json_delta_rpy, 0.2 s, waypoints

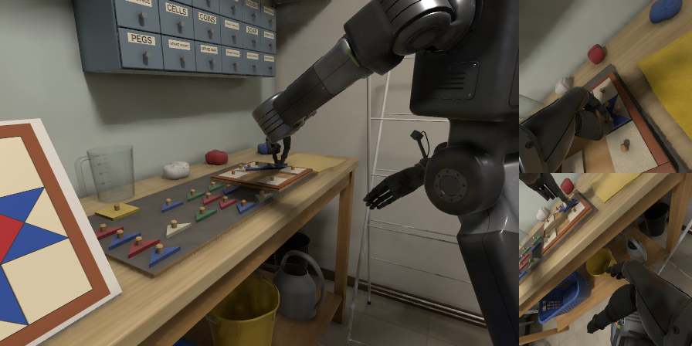R 255 -9 -9, -21 87 -45, 91 0 -42, 96, tips 15 -12 123, 21 106 124, 4 106 125, -13 107 122, -28 104 102. L 576 164 59, 0 0 -100, -82 -57 0, 0, tips 16 -36 125, 16 -58 126, 6 -44 69, -10 -41 60, -21 -40 55. Base. Camera -390 665 305, 88 -39 -26, -41 -91 -1

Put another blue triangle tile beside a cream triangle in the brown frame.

{"right": {"position": {"x": -0.1, "y": 0.3, "z": 0.1}}, "left": {"position": {"x": 0.0, "y": 0.4, "z": -0.5}, "thumb": {"thumb_x": 1.1, "thumb_y": -5.8, "thumb_z": -1.2}, "index": {"index_x": 0.2, "index_y": 6.1, "index_z": -2.4}, "middle": {"middle_x": -0.1, "middle_y": 0.1, "middle_z": 0.6}, "ring": {"ring_x": -0.2, "ring_y": 0.7, "ring_z": 0.5}, "little": {"little_x": 0.4, "little_y": 0.0, "little_z": -0.1}}, "base": {"forward": 0.4, "left": -0.4, "turn_left": 0.0}}
